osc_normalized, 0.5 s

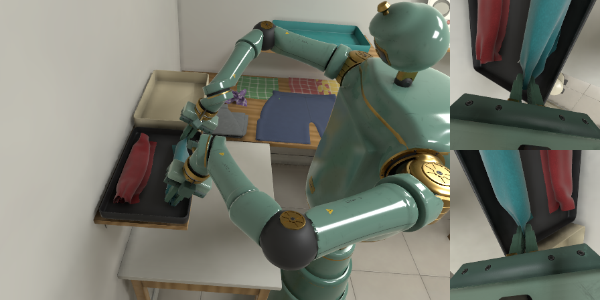R 556 -122 361, 49 0 -87, 87 0 49, 5. L 557 130 360, 49 0 -87, -87 0 -49, 11. Base. Camera 428 649 1028, -1 -74 -68, -100 -4 5

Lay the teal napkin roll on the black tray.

[0.009, -0.006, -0.049, 0.000, -0.017, 0.000, 0.91, 0.010, -0.001, -0.042, 0.000, -0.005, 0.000, 0.84, 0.000, 0.000, 0.000]
